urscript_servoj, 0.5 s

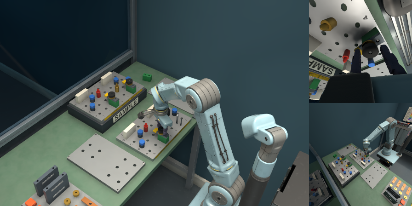R joints 1 20 -21 114 -6 56 75, 470 -132 950, -1 -1 -100, -90 44 0, 44. Torso joints 449. Base. Camera -135 823 2070, 42 -63 -66, -81 -58 4
servoj([0.0104, 0.3440, -0.3691, 1.9867, -0.1095, 0.9805, 1.3084])
rq_move(101)
set_torso([0.449])
set_base([0.000, 0.000, 0.0000])

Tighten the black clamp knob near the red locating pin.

servoj([0.1667, 0.3093, -0.1138, 2.0152, -0.2184, 0.9580, 0.3404])
